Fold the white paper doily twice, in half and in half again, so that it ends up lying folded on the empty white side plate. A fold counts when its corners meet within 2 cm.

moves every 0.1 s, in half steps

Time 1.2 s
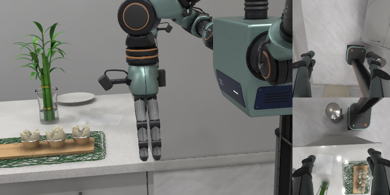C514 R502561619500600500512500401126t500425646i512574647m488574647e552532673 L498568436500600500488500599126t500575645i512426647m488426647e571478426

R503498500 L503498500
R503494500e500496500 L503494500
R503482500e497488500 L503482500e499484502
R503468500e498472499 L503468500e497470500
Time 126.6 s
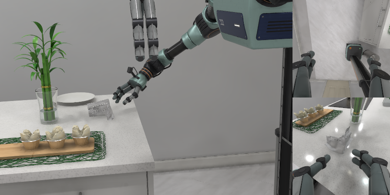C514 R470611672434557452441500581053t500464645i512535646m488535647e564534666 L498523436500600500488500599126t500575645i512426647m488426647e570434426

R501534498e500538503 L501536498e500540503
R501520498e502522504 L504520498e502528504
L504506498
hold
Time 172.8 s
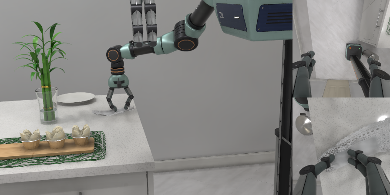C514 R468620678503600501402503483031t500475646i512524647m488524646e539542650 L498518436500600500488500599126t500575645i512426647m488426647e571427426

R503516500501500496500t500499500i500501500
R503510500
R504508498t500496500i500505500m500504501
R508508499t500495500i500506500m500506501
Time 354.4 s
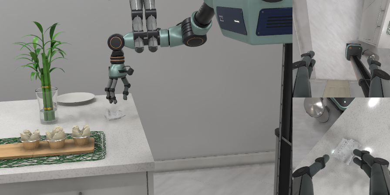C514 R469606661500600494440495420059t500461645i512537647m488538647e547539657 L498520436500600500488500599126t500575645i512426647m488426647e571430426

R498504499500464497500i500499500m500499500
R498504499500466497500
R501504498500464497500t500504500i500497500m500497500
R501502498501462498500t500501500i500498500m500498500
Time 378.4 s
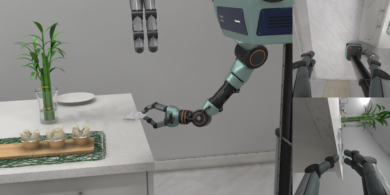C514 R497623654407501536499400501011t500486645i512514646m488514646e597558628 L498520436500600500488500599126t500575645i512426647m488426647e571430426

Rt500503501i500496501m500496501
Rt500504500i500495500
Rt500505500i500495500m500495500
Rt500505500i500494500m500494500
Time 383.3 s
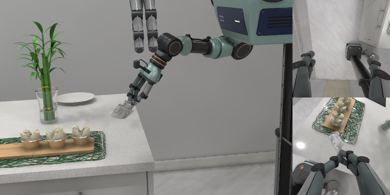C514 R486592597445583488452480586000t500496645i512502646m488503647e587552644 L498520436500600500488500599126t500575645i512426647m488426647e571430426

R503488451476494473500
R504488454474494471500
R503490458475492470500
R505494463477492471500
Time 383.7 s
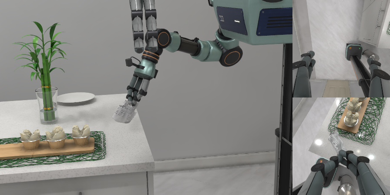C514 R487590586464588471447507585000t500496645i512502646m488503647e576557640 L498520436500600500488500599126t500575645i512426647m488426647e571430426

R507494469477492471500
R506494474476492473500
R503496477476492473500
R502498481476494473500
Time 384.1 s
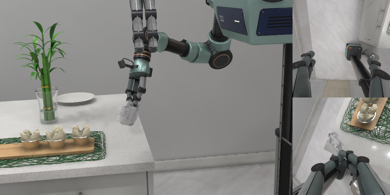C514 R488589580484587454446532578000t500497645i512502646m488503647e567559639 L498520436500600500488500599126t500575645i512426647m488426647e571430426

R499498482475496474500
R498498483473496476500
R497500485470496476500
R497502487470498476500
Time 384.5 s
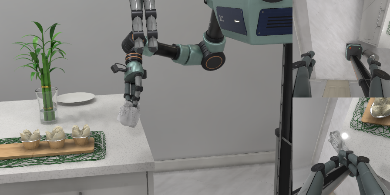C514 R488589575502577436452556567000t500497645i512502646m488503647e560560638 L498520436500600500488500599126t500575645i512426647m488426647e571430426

R497504487474498479500
R497504487472500480500
R499506489471502479500
R498508490471502479500
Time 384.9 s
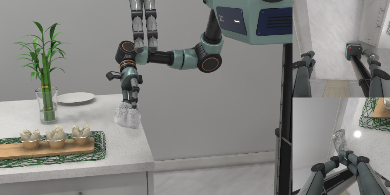C514 R487590572512561422463576553000t500498644i512503647m488503647e557561635 L498520436500600500488500599126t500575645i512426647m488426647e571430426

R498510490468502479500
R500512490468504479500
R500512490471506482500
R497512487472506480500
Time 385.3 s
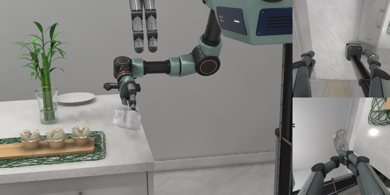C514 R487592570518539409476591534000t500499644i512503647m488504647e555563630 L498520436500600500488500599126t500575645i512426647m488426647e571430426

R493516487471508479500
R491516485471508482500
R493518487471508482500
R494518485471510482500
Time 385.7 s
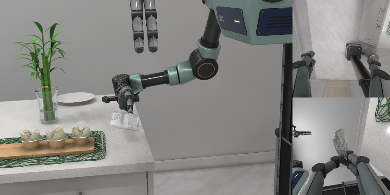C514 R485595566516515402492599514000t500499644i512502647m488504647e552566623 L498520436500600500488500599126t500575645i512426647m488426647e571430426

R494516485473510483500
R499510492482506491500
hold
R503498500t500517490
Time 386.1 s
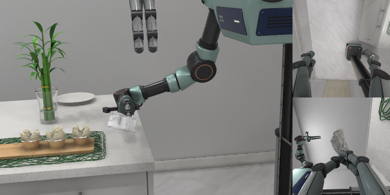C514 R483597564512500401500600500000t500499644i512502646m488504648e550567619 L498520436500600500488500599126t500575645i512426647m488426647e571430426

hold
hold
hold
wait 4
L503500500502498501500
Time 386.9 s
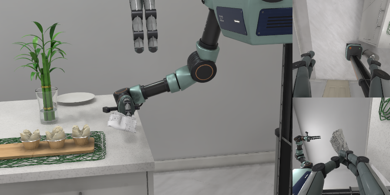C514 R484597564512500401500600500000t500499644i512502646m488504648e550567619 L498520436500600500488500599126t500575645i512426647m488426647e571430426

L503504500504496501500
L503506500504494501500
L501508498504492501500
L501510498506490502500
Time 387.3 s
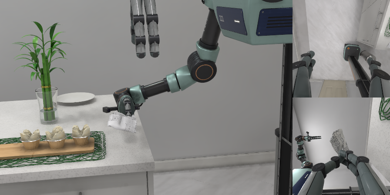C514 R484597564512500401500600500000t500499644i512502646m488504648e550567619 L498522435499600504483496598126t500575645i512426647m488426647e571432423

L501510498507488503500
L503512500509486502500
L503516500509484502500
L503520500512482502500
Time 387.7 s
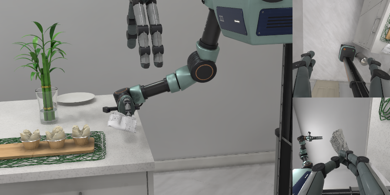C514 R484597564512500401500600500000t500499644i512502646m488504648e550567619 L498525435497599510472489595126t500575645i512426647m488426647e573438417

L502520501513480503500
L499522502514480501500
L500524503514478501500
L499526504516476500500
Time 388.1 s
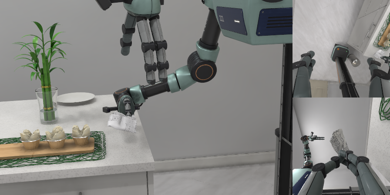C514 R483597564512500401500600500000t500499644i512502646m488504648e550567619 L497531436494598521457478588126t500575645i512426647m488426647e575448409

L499530507516476500500
L499532507517474498500
L500532510520472498500
L497534513521470499500
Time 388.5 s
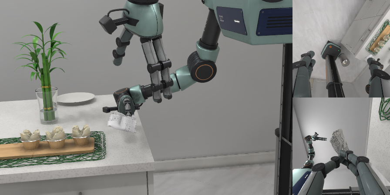C514 R483597564512500401500600500000t500499644i512502646m488504648e550567619 L496538438490594533441468574126t500575645i512426647m488426647e577462402

L497536516523470498500
L499536517522470495500
L496538520522470495500
L494538526523468493500
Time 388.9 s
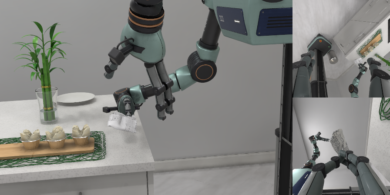C514 R484597564512500401500600500000t500499644i512502646m488504648e550567619 L494546442484588546425459552126t500575645i512426647m488426647e580482397

L495536529525468492500e512586494
L496538533526468490500e513606500
L494538536529468490500
L494536536528466487500
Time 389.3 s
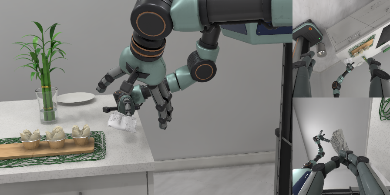C514 R484597564512500401500600500000t500499644i512502646m488504648e550567619 L492555449478578558412459523126t500575645i512426647m488426647e582501397

L491536537530466485500
L489534532529466483500
L486538527532464477500
L484540520533462472500
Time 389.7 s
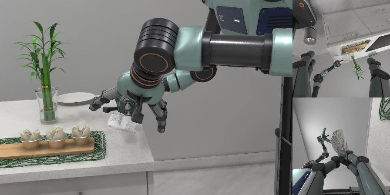C514 R484597564512500401500600500000t500499644i512502646m488504648e550567619 L489563456473568569405472490126t500575645i512426647m488426647e584522402

L484544520535462469500
L485546521535464466500
L487548526535466464500
L489548532535468464500
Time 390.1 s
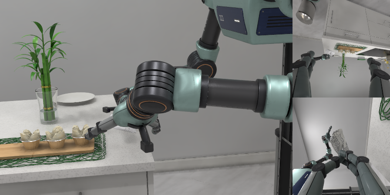C514 R483597564512500401500600500000t500499644i512502646m488504648e550567619 L486573461470556577408504461126t500575645i512426647m488426647e583541413

L490550538536470462500
L492550542535474459500
L495548547535478459500
L497548552534482458500
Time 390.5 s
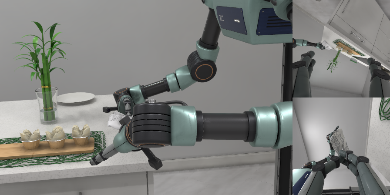C514 R484597564512500401500600500000t500499644i512502646m488504648e550567619 L484582469469545584421537451126t500575645i512426647m488426647e581555427

L500548557534484458500
L502544561534488458500
L503540567532490457500
L503532567530494460500
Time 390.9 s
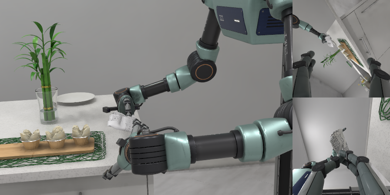C514 R484597564512500401500600500000t500499644i512502646m488504648e550567619 L484593484474530592447575460126t500575645i512426647m488426647e577564442

L506528569529496461500
L506522569529498464500
L507518568526500467500
L507514568524502468500
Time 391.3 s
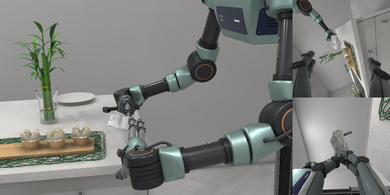C514 R483597564512500401500600500000t500499644i512502646m488504648e550567619 L485598499480517596470593477126t500575645i512426647m488426647e574569455

L510510564521502471500
L509506559519504474500
L508504553516504477500
L507500549516504480500
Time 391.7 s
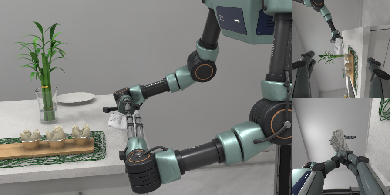C514 R483597564512500401500600500000t500499644i512502646m488504648e550567619 L487599512484507599488599491126t500575645i512426647m488426647e571571465

L507500542514504483500
L506498533511504486500
L506498528507504488500
L505498519505502491500
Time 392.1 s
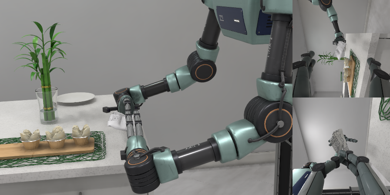C514 R483597564512500401500600500000t500499644i512502646m488504648e550567619 L488599519488501599499600498126t500575645i512426647m488426647e570571471

L504498514504502495500
hold
hold
hold
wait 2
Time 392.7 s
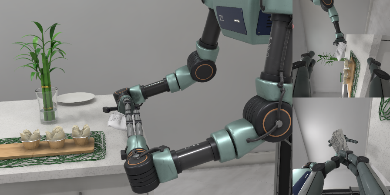C514 R483597564512500401500600500000t500499644i512502646m488504648e550567619 L488599520488500599500600500126t500575645i512426647m488426647e569571472

L504496498
hold
hold
hold
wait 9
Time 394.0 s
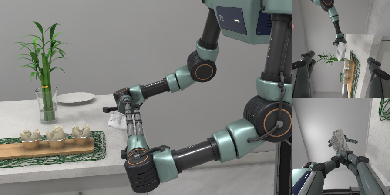C514 R483597564512500401500600500000t500499644i512502646m488504648e550567619 L488599520488500599500600500126t500575645i512426647m488426647e570571472

R503488500498500493500 L503490515507498501500t500495500i500505500m500505500
R501476498493498487500 L503482531514494501500t500491500i500509500m500509500
R503470497491498485500 L504478537517492501500t500488500i500512500m500512500
R503472497493500487500 L502478535517494501500t500490500i500511500m500511500
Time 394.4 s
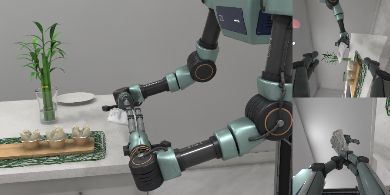C514 R483592564513495401508600496000t500499644i512502646m488504648e550567619 L489595526484491598499600510111t500565646i512437647m488437647e571572476

R504472498494500485500 L502478535516494503500t500492500i500511500m500511500
R501472498493498484500 L502478535516494503500t500494500i500511500m500511500
R503472497491498485500 L502478535516494503500t500495500i500511500m500511500
R501472496491498485500 L502478535517494501500t500494500i500511500m500511500
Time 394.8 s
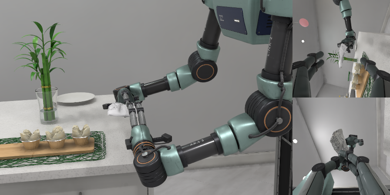C514 R484587564513488402520598490000t500500644i512502646m488504648e551567619 L488590534480479596497598521090t500557646i512450647m488450647e573572483

R503472497493498484500 L502478535516494500500t500493500i500511500m500511500
R503472497493498487500 L504480534514494501500t500492500i500511500m500511500
R504482498496500492500 L504486521509496502500t500491500i500512500m500512500
L502494507504498501500t500491500i500510500m500510500
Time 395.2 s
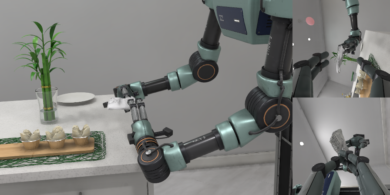C514 R484582563512483402528595487000t500500643i512502646m488504648e552567619 L489587540477471593496596529067t500547646i512463647m488463647e574571489

Lt500491500i500505500m500505500
L503500497t500492500i500503500m500503500
Lt500490500
Lt500494499i500507499m500507499
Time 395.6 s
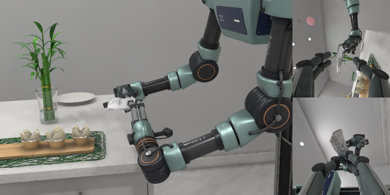C514 R484582563512483402528595487000t500500643i512502646m488504648e552567620 L489587539477470593496595530052t500536646i512467647m488467647e574571489

Li500501500m500501500
Lt500493499i500505499m500505499
Lt500499500i500498500m500498500
hold
hold
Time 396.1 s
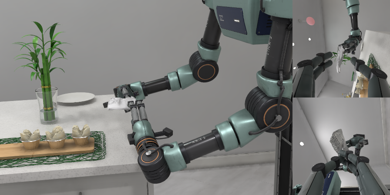C514 R484582563512483402528595487000t500500643i512502646m488504648e552567620 L489587539477470593496595530046t500532645i512470646m488470646e574571489

R509504476 Lt500501500
R514512454
R515512450 L504498498
R511508460
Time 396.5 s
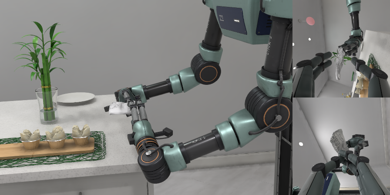C514 R485584556512483402528595487000t500500643i512502646m488504648e553569615 L489587539477470593496595530048t500533645i512469646m488469646e574571489

R509504476
hold
hold
hold
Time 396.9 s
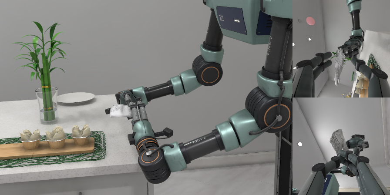C514 R486585553512483402528595487000t500500643i512502646m488504648e554569613 L489587539477470593496595530048t500533645i512469646m488469646e575571489

Lt500496500i500504500m500504500
Lt500488500i500512500m500512500
hold
Lt500498500i500502500m500502500
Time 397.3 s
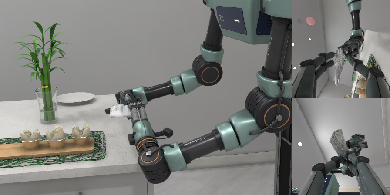C514 R486585553512483402528595487000t500500643i512502646m488504648e554569613 L489587539477470593496595530035t500527645i512475647m488475647e575571489

Lt500496499i500503499m500503499
Lt500499500i500501500m500501500
Lt500494499i500504499m500504499
hold
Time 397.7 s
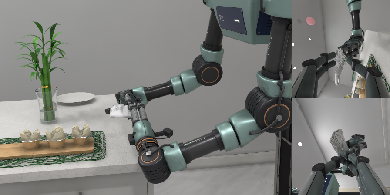C514 R486585553512483402528595487000t500500643i512502646m488504648e554569613 L489587539477470593496595530024t500521645i512480646m488480646e575571489

Lt500499500i500501500m500501500
Lt500499500i500501500m500501500
Lt500499501i500501501m500501501
Lt500497501i500503501m500503501
Lt500497501i500503501m500504501
Lt500495500i500505500m500505500
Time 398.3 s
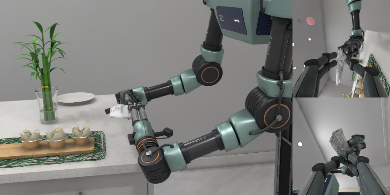C514 R486585553512483402528595487000t500500643i512502646m488504648e554569613 L489587539477470593496595530017t500517646i512483647m488483647e575571489

Lt500495500i500505500m500506500
Lt500495500i500506500m500506500
Lt500495500i500505500m500505500
Lt500495500i500506500m500506500
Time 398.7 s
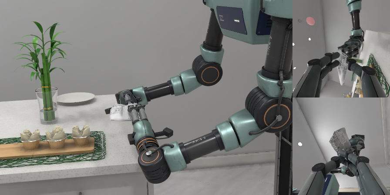C514 R486585553512483402528595487000t500500643i512502646m488504648e554569613 L489587539477470593496595530005t500511646i512489647m488489647e575571489

Lt500495500i500506500m500506500
Lt500495500i500506500m500506500
Lt500494499i500506499m500507499
Lt500494499i500507499m500508499
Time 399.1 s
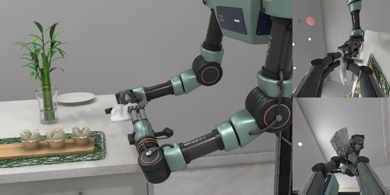C514 R486585553512483402528595487000t500500643i512502646m488504648e554569613 L489587539477470593496595530000t500508646i512492648m488492648e575571489

Lt500497499i500504499m500505498
Lt500493497i500507497m500507497
Lt500492497i500507497m500508497
Lm500508497
Lt500492497
hold
L500498500
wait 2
L503498500
hold
R503498497
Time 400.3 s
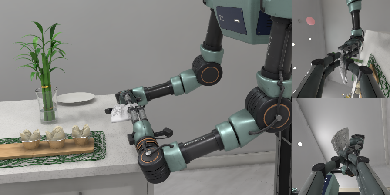C514 R486585553512483402528595487000t500500643i512502646m488504648e554569613 L489587539477470593496595530000t500508647i512493648m488493648e574571489

R505500494
R505500491
R505500491
R503500493
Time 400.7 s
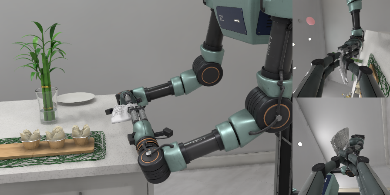C514 R486585552512483402528595487000t500500643i512502646m488504648e554569612 L489587539477470593496595530000t500508647i512493648m488493648e575571489

hold
hold
hold
R502498501
R501496506
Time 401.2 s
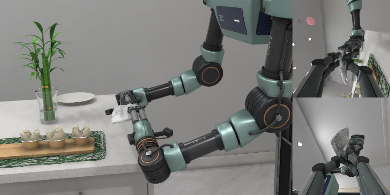C514 R486586552512483402528595487000t500500643i512502646m488504648e554569612 L489587539477470593496595530000t500508647i512493648m488493648e574571489

R500494510
R500494510
hold
hold
